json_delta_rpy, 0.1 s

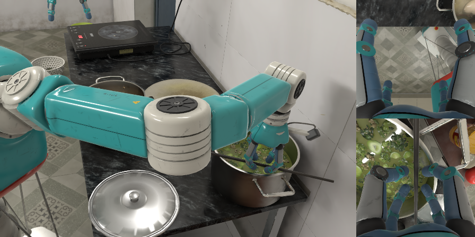R 307 -674 136, 0 0 -100, -83 56 0, 31, tips 0 -22 123, 22 0 123, 0 22 123, -22 0 123. L 452 -4 322, 0 0 -100, 0 -100 0, 126, tips 0 73 123, 73 0 123, 0 -73 123, -73 0 123. Camera -316 -740 673, 74 34 -58, 45 -89 5

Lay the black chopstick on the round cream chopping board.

{"right": {"position": {"x": 0.1, "y": -0.4, "z": -1.0}, "grip": 0.20, "thumb": {"thumb_x": 0.0, "thumb_y": 2.1, "thumb_z": -1.1}, "index": {"index_x": -5.8, "index_y": 0.0, "index_z": -2.2}, "middle": {"middle_x": 0.0, "middle_y": -5.8, "middle_z": -2.3}, "ring": {"ring_x": 5.8, "ring_y": 0.0, "ring_z": -2.2}}}
